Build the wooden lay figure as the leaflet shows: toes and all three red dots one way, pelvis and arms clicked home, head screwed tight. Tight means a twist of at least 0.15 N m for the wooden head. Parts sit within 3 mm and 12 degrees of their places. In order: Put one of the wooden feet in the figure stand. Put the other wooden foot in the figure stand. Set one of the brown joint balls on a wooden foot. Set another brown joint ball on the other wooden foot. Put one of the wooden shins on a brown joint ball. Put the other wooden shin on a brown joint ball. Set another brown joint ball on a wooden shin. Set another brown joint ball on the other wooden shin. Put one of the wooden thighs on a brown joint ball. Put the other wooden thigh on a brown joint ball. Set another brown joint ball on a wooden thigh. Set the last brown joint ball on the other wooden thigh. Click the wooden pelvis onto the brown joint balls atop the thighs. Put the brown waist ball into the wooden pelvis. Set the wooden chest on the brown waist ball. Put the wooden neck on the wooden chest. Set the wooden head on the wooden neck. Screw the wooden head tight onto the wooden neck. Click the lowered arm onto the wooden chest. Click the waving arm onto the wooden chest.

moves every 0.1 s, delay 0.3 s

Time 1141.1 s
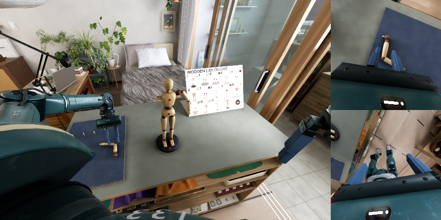C538 R567555276499600500586500449110e622534237 L437632350520577439405500468031e403553321 E531538

hold
L501500500
hold
L501500500
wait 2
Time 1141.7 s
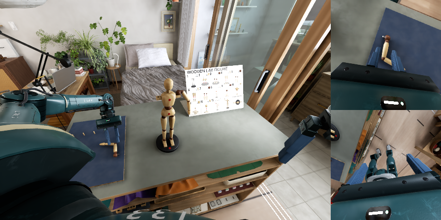C538 R567555276499600500586500449110e622534237 L437632350520576439405500468031e404554321 E531538

hold
L501504496
L502508493500501500500
L502510491
L502510491
L502510491
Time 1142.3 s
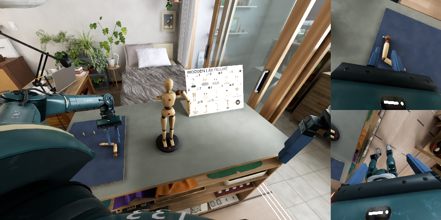C538 R567555276499600500586500449110e622534237 L437632349520576439405500468031e403554321 E531538

L502508493
L501505496
hold
L500500500
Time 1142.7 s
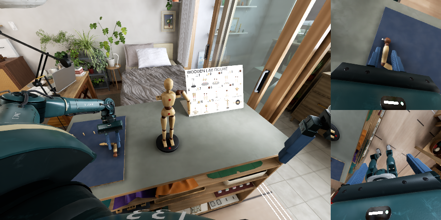C538 R567555276499600500586500449110e622534237 L438636345520576438405500469031e403555320 E531538

L500500500500500500469
hold
hold
hold
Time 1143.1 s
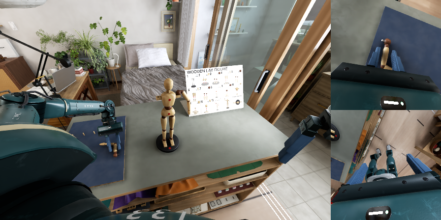C538 R567555276499600500586500449110e622534237 L438638344520576438405500469031e403555320 E531538

hold
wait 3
L501488501
L502476502
L505468503499495502500
